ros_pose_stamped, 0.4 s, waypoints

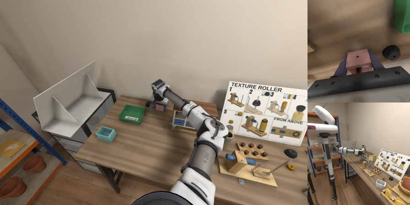R 886 72 22, 25 -5 -97, 19 98 0, 56. Base. Camera 254 14 613, 75 12 -65, 16 -99 0
pose: {position: {x: 0.8856, y: 0.0720, z: 0.0218}, orientation: {x: 0.095, y: 0.987, z: -0.011, w: 0.130}}
gripper: {position: 0.0562}
base: {forward: 0.0000, left: 0.0000, turn_left: 0.000}

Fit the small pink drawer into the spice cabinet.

pose: {position: {x: 0.8841, y: 0.0738, z: 0.0623}, orientation: {x: 0.095, y: 0.987, z: -0.011, w: 0.130}}
gripper: {position: 0.0463}
base: {forward: 0.0000, left: -0.0001, turn_left: 0.000}
